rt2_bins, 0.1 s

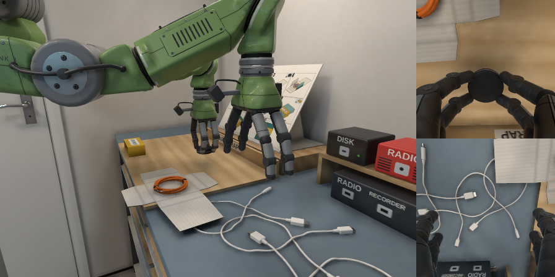R 515 -320 147, 0 0 -100, 0 100 0, 126, tips 18 -74 147, 18 74 147, -18 74 147, -18 -74 147. L 547 -1 73, 1 0 -100, 4 100 0, 33, tips 18 26 146, 18 -23 146, -18 -25 146, -18 23 145. Base. Camera 256 -700 308, 38 88 -27, 91 -40 -3

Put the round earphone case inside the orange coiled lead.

0 128 128 128 128 128 128 0 128 128 128 128 128 128 128 128 128 128 128 128 112 117 130 128 127 107 218 128 128 128 128 127 129 128 128 128 128 129 129 128 128 128
